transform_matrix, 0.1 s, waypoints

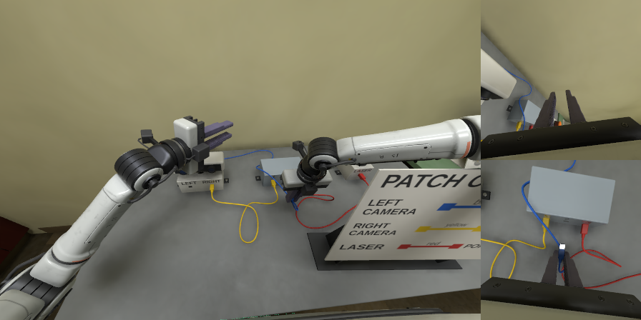R 441 -210 48, 15 0 -99, 3 -100 0, 14. L 552 7 276, 76 -61 -22, 16 -15 97, 26. Base. Head -4 46. Camera 150 -5 557, 70 -5 -72, -7 -100 0
right matrix: 0.989 0.027 0.147 0.441 0.027 -1.000 0.004 -0.210 0.147 0.000 -0.989 0.048; gripper: 0.014
left matrix: 0.629 0.165 0.760 0.552 0.777 -0.151 -0.611 0.007 0.014 0.975 -0.223 0.276; gripper: 0.026
base: 0.000 0.000 0.000
head: -0.067 0.800

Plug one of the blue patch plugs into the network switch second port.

right matrix: 0.989 0.027 0.147 0.487 0.027 -1.000 0.005 -0.208 0.147 -0.001 -0.989 0.048; gripper: 0.000
left matrix: 0.625 0.167 0.762 0.551 0.780 -0.153 -0.607 0.007 0.015 0.974 -0.226 0.276
head: -0.065 0.797
